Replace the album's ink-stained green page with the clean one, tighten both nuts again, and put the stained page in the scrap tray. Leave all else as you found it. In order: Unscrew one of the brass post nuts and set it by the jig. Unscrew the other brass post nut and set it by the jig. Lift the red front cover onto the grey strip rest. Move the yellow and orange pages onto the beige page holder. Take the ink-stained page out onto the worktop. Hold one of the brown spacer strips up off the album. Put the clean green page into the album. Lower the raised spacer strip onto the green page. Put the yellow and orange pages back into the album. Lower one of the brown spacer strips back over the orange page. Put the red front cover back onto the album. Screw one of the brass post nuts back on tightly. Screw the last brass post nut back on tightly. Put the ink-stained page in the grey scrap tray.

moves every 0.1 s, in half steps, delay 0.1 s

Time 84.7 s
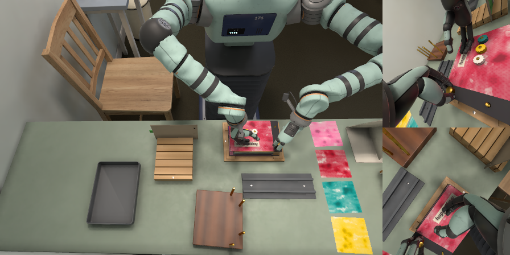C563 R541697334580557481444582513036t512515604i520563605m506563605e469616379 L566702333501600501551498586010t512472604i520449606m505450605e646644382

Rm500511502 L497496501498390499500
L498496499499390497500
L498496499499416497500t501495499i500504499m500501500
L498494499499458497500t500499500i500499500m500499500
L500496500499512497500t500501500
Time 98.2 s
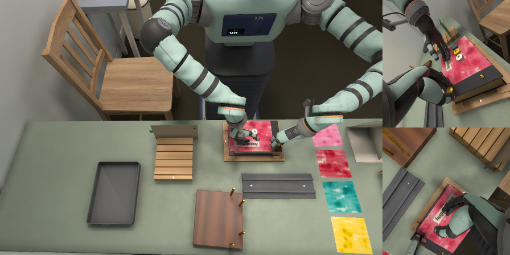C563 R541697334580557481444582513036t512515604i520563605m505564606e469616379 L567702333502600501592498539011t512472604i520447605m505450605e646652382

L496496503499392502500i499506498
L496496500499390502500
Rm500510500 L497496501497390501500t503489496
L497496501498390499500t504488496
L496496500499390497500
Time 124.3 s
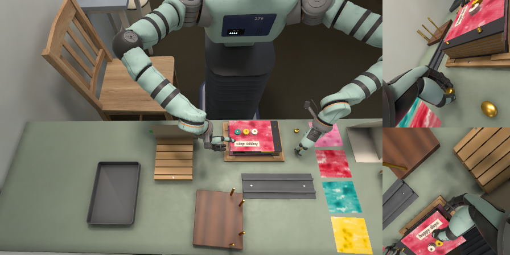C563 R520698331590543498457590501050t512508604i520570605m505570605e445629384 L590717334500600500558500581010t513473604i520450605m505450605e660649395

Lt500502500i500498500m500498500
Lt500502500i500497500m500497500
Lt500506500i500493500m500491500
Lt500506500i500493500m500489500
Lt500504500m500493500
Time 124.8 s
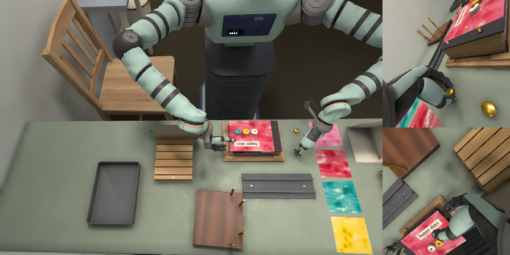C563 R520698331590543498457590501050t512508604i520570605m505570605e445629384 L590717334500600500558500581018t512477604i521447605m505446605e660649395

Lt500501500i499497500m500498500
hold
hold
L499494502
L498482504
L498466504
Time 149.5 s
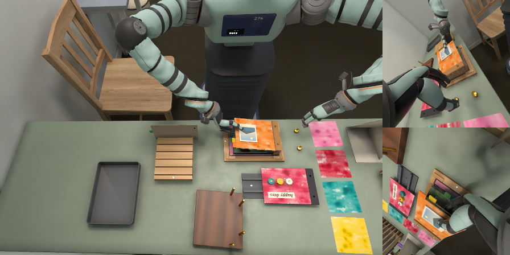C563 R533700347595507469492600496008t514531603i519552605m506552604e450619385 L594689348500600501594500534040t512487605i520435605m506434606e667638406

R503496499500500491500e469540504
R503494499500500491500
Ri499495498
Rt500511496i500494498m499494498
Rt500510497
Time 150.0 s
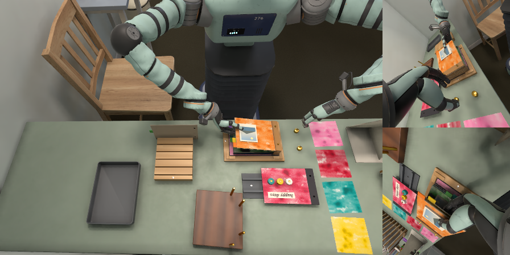C563 R533699346595501469498600496007t514532602i519551604m505551604e445624386 L595690348500600501594500534040t512487605i520435605m506434606e667638406

hold
Rt501511496m500495498
hold
hold
hold
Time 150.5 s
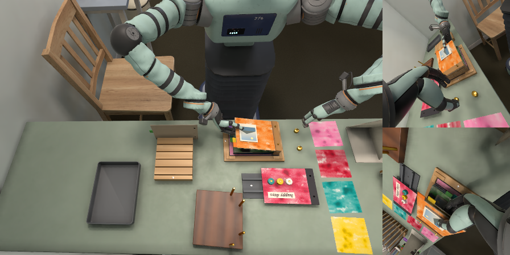C563 R533699346595501469498600496008t513530603i520551604m505551604e445625386 L595689348500600501594500534040t512487605i520435605m506434606e667638406

Rt501513495
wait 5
Rt502513495
hold
Ri499494499
hold
Rt501513495
Ri499494498
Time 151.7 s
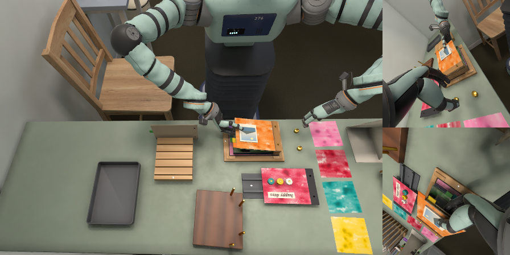C563 R533699346595501469498600496006t514532603i520550605m505551604e445625386 L595690348500600501594500534040t512487605i520435605m506434606e667638406

Ri499493498m500494499
hold
Rm500494498
hold
Rt501514495i498493498
Rm499495498
hold
hold
Ri499493498m500495498
hold
hold
hold
hold
hold
hold
hold
hold
hold
Ri499493497
hold
hold
Rt502515494i499493498
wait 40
Rm500495498
hold
Rt501515494
hold
hold
Rm500495499
R501496503499500497500
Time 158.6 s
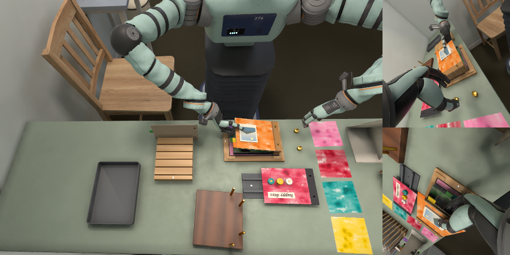C563 R533699346595501469498600496009t514530604i519551605m506552605e445625386 L595690348500600501594500534040t512487605i520435605m506434606e667638406

R500496504498500495500
R500496504499500493500m499495498
R500494504500500491500
R500492504498500490500
R500492504498502490500t502515494e472546510
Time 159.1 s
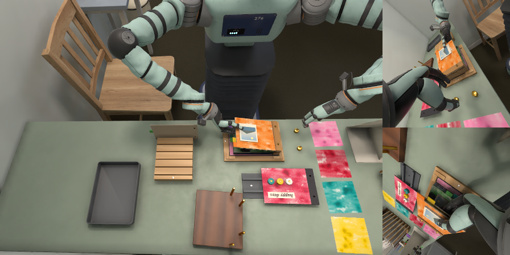C563 R533698346595495469504600496009t513530604i519551605m505552605e441629387 L595690348500600501594500534040t512487605i520435605m506434606e667638406

R500494504499500493500e474544511
R500494504500500496500e486526506
Re497512501
hold
hold
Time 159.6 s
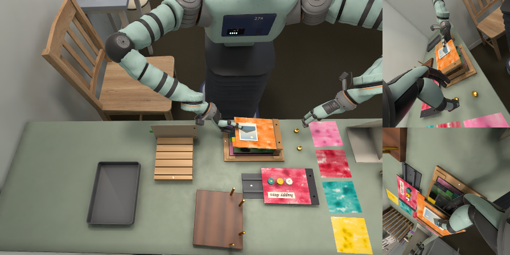C563 R532697346595491469508600495009t514530603i519551605m505552605e436635389 L595689348500600500594500534040t512487605i520435605m506434606e667638406

R501498503
hold
hold
R503496504
hold
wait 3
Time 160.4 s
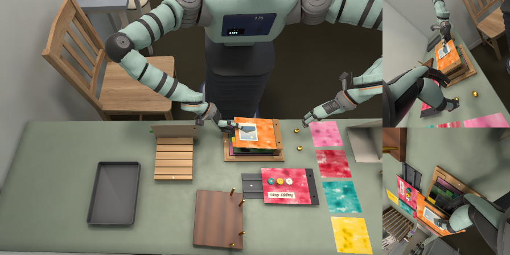C563 R532698346595491469508600495009t514530603i519551605m505552605e436635389 L595690348500600501594500534040t512487605i520435605m506434606e667638406

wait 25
R503492504501500498500
R501490503
R500488504500500496500
R500488504501500494500
R500490504500500496500t502515494
Ri499492497
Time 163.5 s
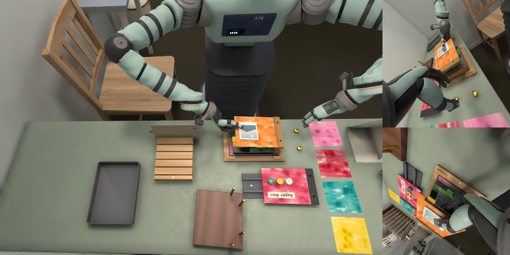C563 R532696346594489469510599496009t514531603i519552605m505552605e434638391 L595690348500600501594500534040t512487605i520435605m506434606e667638406

hold
hold
hold
hold
hold
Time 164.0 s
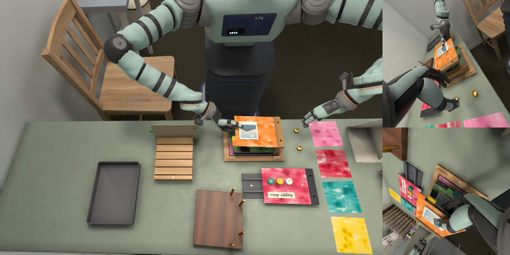C563 R532695347594488469511599496009t514531603i519552605m505552605e434639391 L595690348500600501594500534040t512487605i520435605m506434606e667638406

R502496505
hold
hold
hold
hold
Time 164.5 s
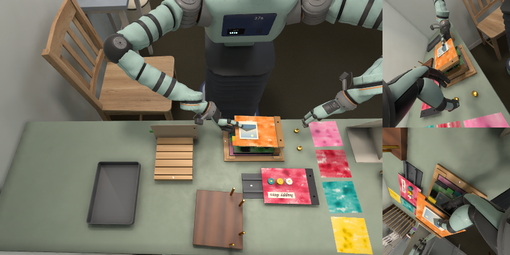C563 R532695347594488469511599496009t514531603i519552605m505552605e434638391 L595690348500600501594500534040t512487605i520435605m506434606e667638406

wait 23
Rt503515494
hold
hold
Rt502515494
hold
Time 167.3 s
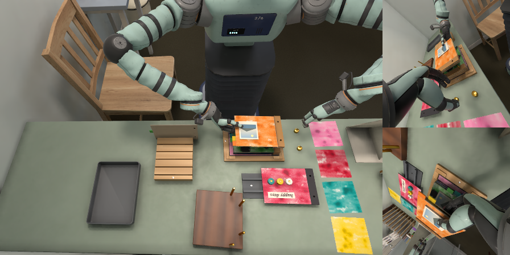C563 R532695347594488469511599496009t514531603i519552605m505552605e434638391 L595690348500600501594500534040t512487605i520435605m506434606e667638406

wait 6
Rt501515494
hold
hold
hold
R496494495
R489492486
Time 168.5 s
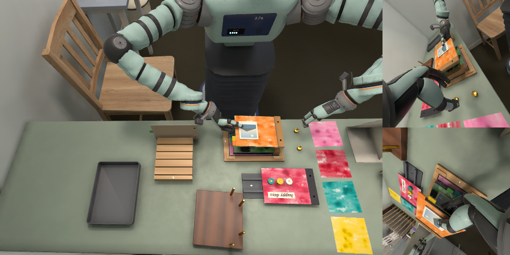C563 R532695347594488469511599496009t514531603i519552605m505552605e434638391 L595690348500600501594500534040t512487605i520435605m506434606e667638406

R480486469498500504500
R470482453
R454478440499500506500
R436476436499500506500
R419480452498500504500
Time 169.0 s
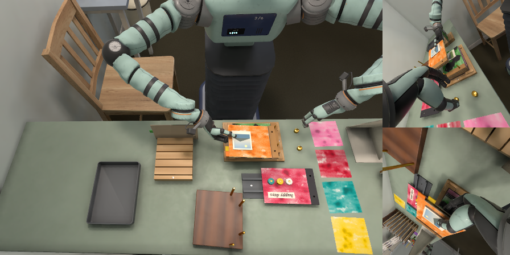C563 R523692334595493469506600496009t514531603i519552605m505552605e429647395 L595690348500600501594500534040t512487605i520435605m506434606e667638406

R404488473
R395490486
R394494492e471522543
R395494495e474532541
R395494495500500500500e480536539
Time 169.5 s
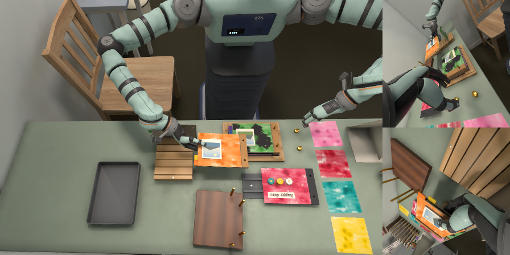C563 R496689327595494469505600495009t514531603i519552605m505552605e421652406 L594689348500600500594500534040t512487605i520435605m506434606e667638406

R395496493e487536529
R396496496e492536525
R402500499499500502500e496538516
R408504500t502515494e502538510
R420514506e503540508
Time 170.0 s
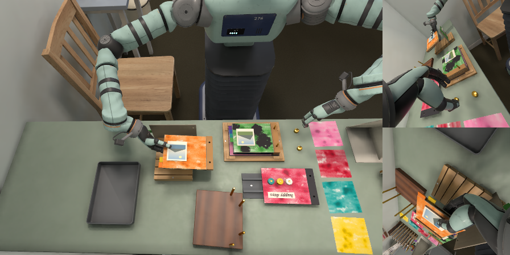C563 R467689326595495470504600495009t514531603i519552605m505552605e416660415 L594689348500600501594500534040t512487605i520435605m506434606e667638406

R435524512499500502500e504540509
R448534518500500504500e504542509
R456538520e507542513
R467538521501500503500e508540511
R476532517500500504500e508532506
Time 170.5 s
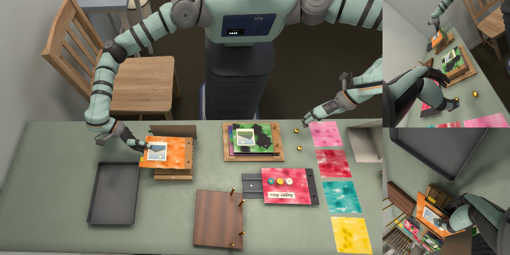C563 R451698330595497470501600495009t514531603i519552605m505552605e416670420 L594689348500600501594500534040t512487605i520435605m506434606e667638406

R486524511e508524502
R495518506
R500516504
R501512503
hold
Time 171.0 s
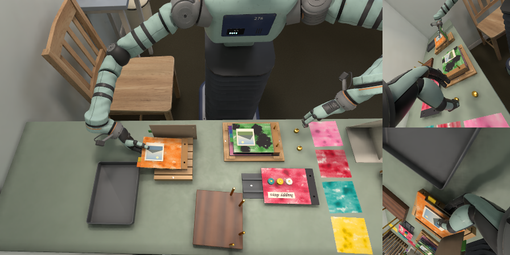C563 R447705332595499470500600495009t514531603i519552605m505552605e418676421 L594690348500600501594500534040t512487605i520435605m506434606e667638406

hold
hold
hold
hold
R502496501
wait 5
R504492502504502506500t501508497i499496499m500497499
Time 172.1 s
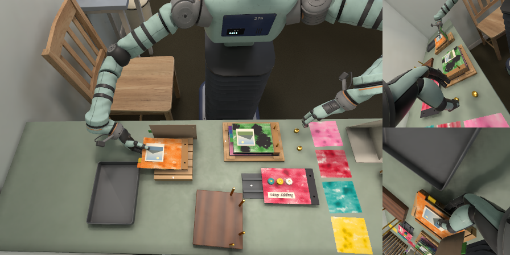C563 R448705332595499470500600495009t514531603i519552605m505552605e418676421 L594689348500600501594500534040t512487605i520435605m506434606e667638406

R505490503509502514500t500501500i500499500m500499500
R507490504511500517500t500499500i500501500m500501500
R508490502512500520500
R506496501512502524500i500501500
R509504500510502528500i500499500
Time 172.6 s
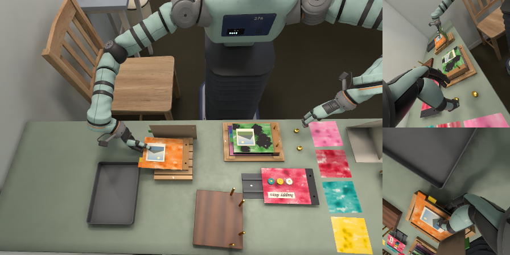C563 R449705332594516469485599504012t514529604i519553605m505554605e417671420 L594689348500600501594500534040t512487605i520435605m506434606e667638406

R509508500509500530500t500494500i500505500m500505500
R509510500510500528500t500495501i500503500m500504500
R504508502510500525500t500490501i500509500m500508500
R493506505505500521500t499486501i500514499m500511500
R474502511503500513500t499487500i500516499m500510500
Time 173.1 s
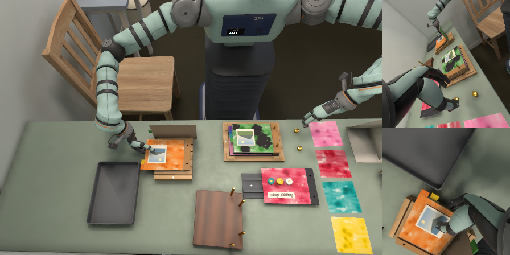C563 R450709331587541472461591513025t514522604i520560606m505560605e417666417 L594690348500600501594500534040t512487605i520435605m506434606e667638406

R460496516t499498500i500502500m500499500
R463480515t500497500i501500500m500501500
R471462512t500497500i500498500m500502500
R485442508499500497500t500493500i500502500m500506500
R495430504t500497500i500500501m500502500
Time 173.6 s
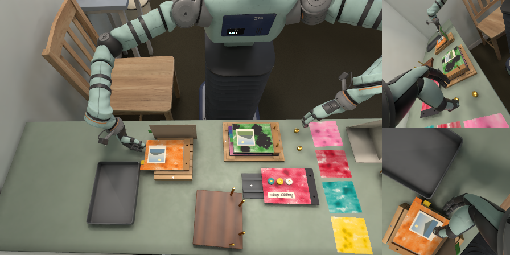C563 R441704334585544472458590514043t513513605i520568605m505567605e415661419 L594689348500600501594500534040t512487605i520435605m506434606e667638406

R498442504499498497500t500496500i500502500m500503500
R498464504t500498500
R499482502
Ri500501500
hold
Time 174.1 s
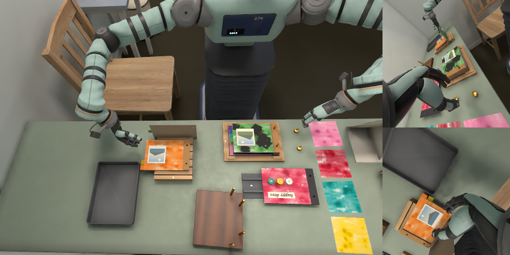C563 R440694334586543472459590513050t512508605i520570605m505571605e414655419 L594690348500600501594500534040t512487605i520435605m506434606e667638406

hold
R519492498500496500500
R539488491500492500500
R564486481500484500500
R587480475500478500500
R599478474500476500500
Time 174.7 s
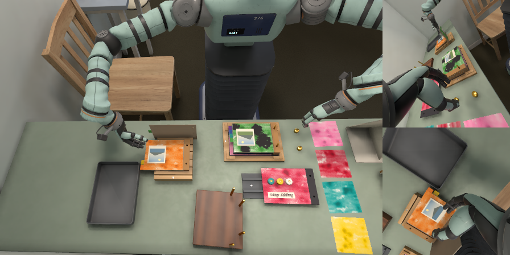C563 R448692332588543478459590511050t513508605i520571605m505571605e416657415 L594689348500600500594500534040t512487605i520435605m506434606e667638406

R601478474500476500500
R603484479500480500500
R606490487498484499500e543518448
R606496496498490499500e538522457
R606502503e534520464
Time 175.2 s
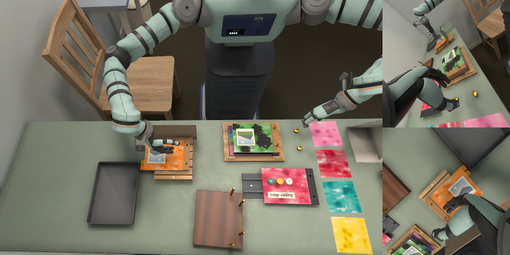C563 R476689326590543496457590502050t513508605i520571605m505571605e426659399 L594690348500600501594500534040t512487605i520435605m506434606e667638406

R606508508e535520466
R605508509e540518466
R600512511e542518467
R593512512e543520468
R578518515
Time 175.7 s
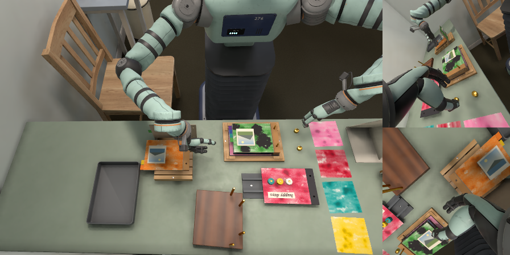C563 R506691327590543498457590501050t513508605i520571605m505571605e436664390 L595689348500600501594500534040t512487605i520435605m506434606e667638406

R560522520
R538520517
R522512514
R511506510
hold
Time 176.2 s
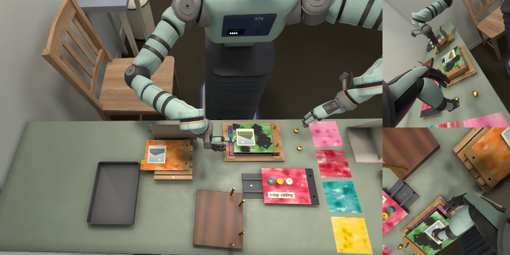C563 R521697331590543498457590501050t513508605i520571605m505571605e442668387 L595690348500600501594500534040t512487605i520435605m506434606e667638406

hold
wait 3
R497498501
hold
hold
hold
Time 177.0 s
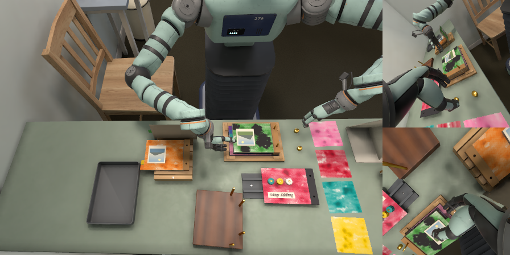C563 R521698331590543498457590501050t513508605i520571605m505571605e442669387 L595690348500600501594500534040t512487605i520435605m506434606e667638406

Li500499500m500500499
Lt500505501i498493501m499508496
Lt500514501i496484501m498520484
Lt501520499i494482499m499526469
Lt501518498i495484497m501520466
Lm501509474
Li498495499
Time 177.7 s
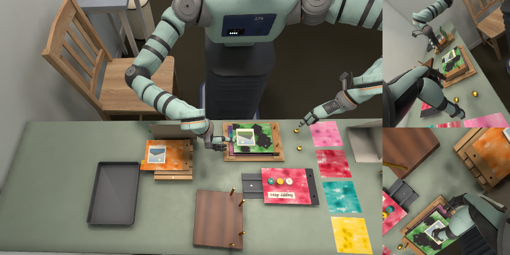C563 R521698331590543498457590501050t513508605i520571605m505571605e442669387 L595690348500600501594500534056t513507604i514414605m505462572e667638406

Lm500501494
hold
hold
R501508512
R503520520500498500500
R505528525
